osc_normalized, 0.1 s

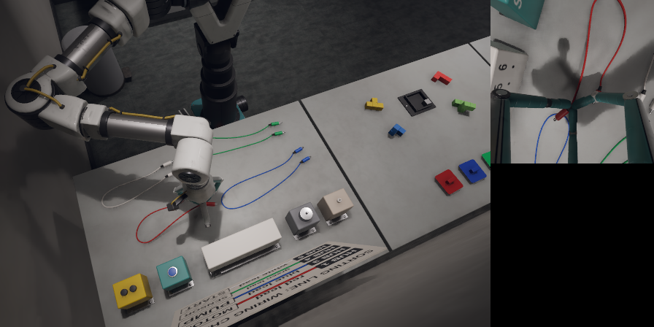R 530 -288 23, 2 0 -100, -98 18 -2, 2, tips 0 -9 166, 5 3 166, -6 5 166. Base. Camera 815 -343 910, -36 23 -90, 45 89 5

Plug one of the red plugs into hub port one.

[0.022, 0.065, 0.014, 0.002, -0.003, -0.111, 1.00, 0.000, 0.000, 0.000, 0.000, 0.000, 0.000, 0.000, 0.000, 0.000, 0.000, 0.000, 0.000]
